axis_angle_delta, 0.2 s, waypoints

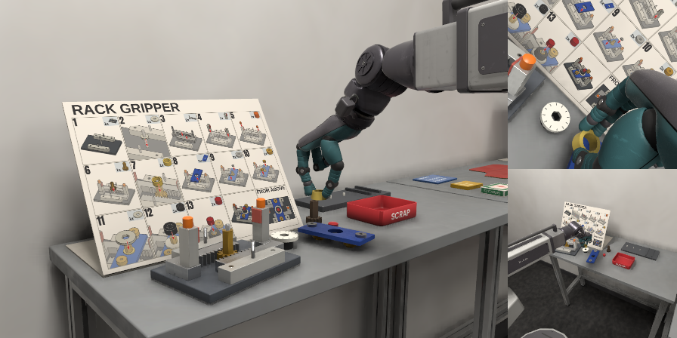R 668 -154 111, 1 -1 -100, 100 5 1, 18, tips 15 29 122, 23 60 122, 6 64 123, -8 29 64, -17 31 56. Camera 165 490 280, 71 -69 -16, -70 -72 -1

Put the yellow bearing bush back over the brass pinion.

position: 1.1 5.6 1.4; rotation: -0.04 -0.98 0.20 0.5; gripper: 0.3; thumb: 0.1 1.5 -0.4; index: 0.0 -0.6 -0.2; middle: 0.0 -0.9 -0.3; ring: 0.0 0.0 -0.1; little: 0.0 0.0 0.0
